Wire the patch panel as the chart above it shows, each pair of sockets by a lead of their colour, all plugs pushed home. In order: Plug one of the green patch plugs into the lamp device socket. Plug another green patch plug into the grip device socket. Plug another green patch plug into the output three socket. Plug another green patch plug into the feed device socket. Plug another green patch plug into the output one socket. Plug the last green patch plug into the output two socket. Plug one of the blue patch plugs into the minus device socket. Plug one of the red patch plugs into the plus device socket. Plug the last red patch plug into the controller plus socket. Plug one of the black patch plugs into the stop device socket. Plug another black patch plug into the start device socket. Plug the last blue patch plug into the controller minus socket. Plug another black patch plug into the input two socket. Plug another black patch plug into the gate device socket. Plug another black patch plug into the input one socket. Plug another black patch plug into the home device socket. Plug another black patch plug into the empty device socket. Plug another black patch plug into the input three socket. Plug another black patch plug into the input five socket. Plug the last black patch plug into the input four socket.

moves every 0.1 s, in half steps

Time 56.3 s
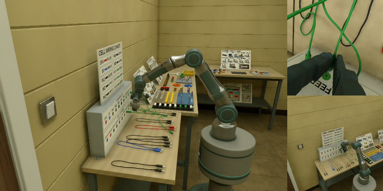C519 R485654615482592534485531406007e580550579

R492500503
R490496503
R488496503
R488498503
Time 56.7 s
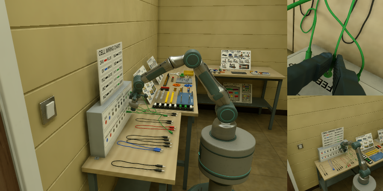C519 R482654616482592534485531406007e578551579

hold
R498498500500498502500
hold
hold
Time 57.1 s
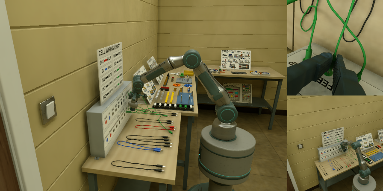C519 R482654616482592534486531406007e578552579

R492498503500500500500
R482498505
R480500506
R482500505
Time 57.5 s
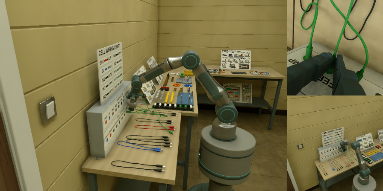C519 R479654616482592534486531406007e576553580

hold
R492500503
R496498502
R500498502
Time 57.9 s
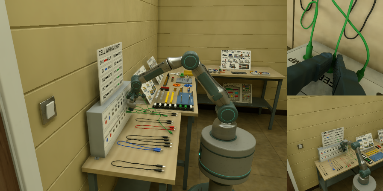C519 R479654617483593534485531406007e575554580

hold
hold
R500498502500500502510
hold
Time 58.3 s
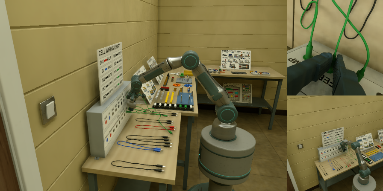C519 R479654617482592534485531406007e576553580

hold
hold
R504494500500498500500
R515476493498494500500
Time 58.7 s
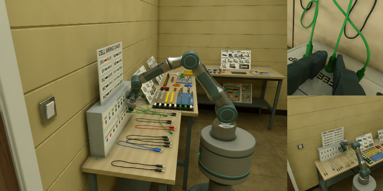C519 R479654616482592533487531406017e576553580

R529456482496488500500
R544434467490470499500
R554428454484450495504
R563438448480438493500
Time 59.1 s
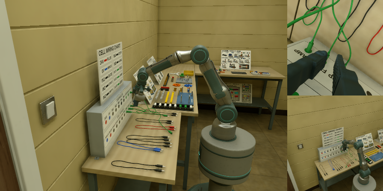C519 R488641609476595520513523404020e589545578

R567456444479434489500
R567478442479434487500
R566494441480434484500
R566508444482434482500
